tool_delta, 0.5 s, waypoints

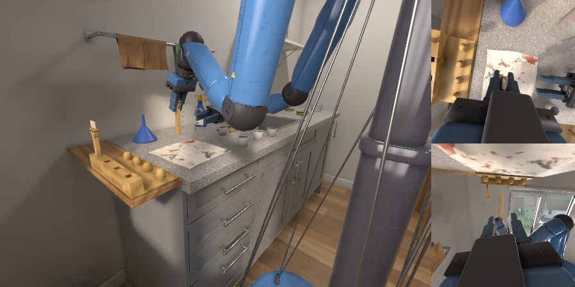R -54 163 845, -63 14 -76, 77 24 -59, 35. L -146 101 754, -33 90 29, 66 0 75, 17. Base. Camera 1199, 0 31 95, 100 -1 0

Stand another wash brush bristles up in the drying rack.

R515502459487530444500 L503452501500500500483 B500500500
